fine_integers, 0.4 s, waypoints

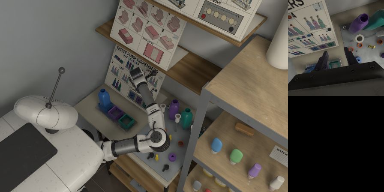R 747 53 235, 35 0 -94, -2 -100 0, 52. Base. Camera 6 -603 1423, 46 43 -78, 67 -74 -1
74692,5324,23476,-30909,300,-5552,5155,0,0,0

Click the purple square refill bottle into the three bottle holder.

81600,-6680,21215,-30418,26,-7965,5250,1,1,0
